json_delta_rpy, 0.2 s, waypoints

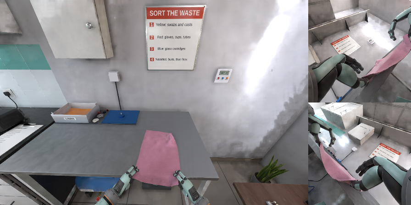R 361 -102 23, 69 43 -58, 49 30 81, 25, tips 13 20 105, 18 58 105, 3 58 105. L 377 104 27, 69 -43 -58, -50 30 -81, 24, tips 13 -21 105, 18 -57 106, 3 -58 105. Base. Head 1 27. Camera 106 3 599, 87 2 -50, 2 -100 0

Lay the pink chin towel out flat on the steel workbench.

{"right": {"position": {"x": 0.0, "y": 0.0, "z": -0.2}, "grip": 0.30, "thumb": {"thumb_x": 0.0, "thumb_y": 0.6, "thumb_z": 0.0}, "index": {"index_x": 0.0, "index_y": -0.3, "index_z": 0.0}, "middle": {"middle_x": 0.0, "middle_y": -0.2, "middle_z": 0.0}}, "left": {"position": {"x": 0.2, "y": 0.2, "z": -0.3}, "thumb": {"thumb_x": -0.3, "thumb_y": 0.0, "thumb_z": 0.3}, "index": {"index_x": 0.0, "index_y": -0.2, "index_z": 0.1}, "middle": {"middle_x": 0.0, "middle_y": -0.3, "middle_z": 0.0}}, "base": {"forward": 0.0, "left": -0.3, "turn_left": 0.0}, "head": {"pan": 0.1, "tilt": 0.1}}
